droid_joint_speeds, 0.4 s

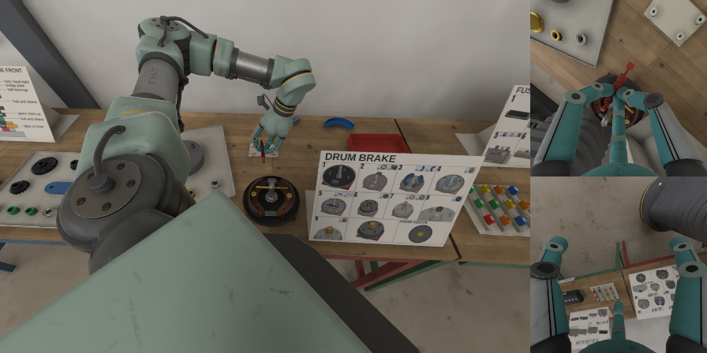R joints -10 122 25 109 -92 110 84, 363 -405 458, 0 0 -100, 0 100 0, 142, tips 0 -82 147, 71 41 147, -71 41 147. L joints 94 63 -109 109 -128 113 30, 388 401 184, -24 18 -95, 91 39 -15, 3, tips 0 6 146, 14 -9 146, -6 -3 147. Torso joints 493. Base. Head 48 54. Camera 74 54 678, 39 44 -81, 74 -67 0

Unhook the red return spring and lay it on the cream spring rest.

[0.00, 0.00, 0.00, 0.00, 0.00, 0.00, 0.00, 0.00, 0.000, 0.000, 0.000, 0.000, 0.000, 0.000, 0.000, 0.000, 0.000, 0.03, -0.04, -0.15, -0.06, -0.15, -0.13, -0.54, 0.97, 0.000, 0.000, 0.000, 0.000, 0.000, 0.000, 0.000, 0.000, 0.000, 0.000, 0.000, 0.000, 0.000, 0.00, 0.00]
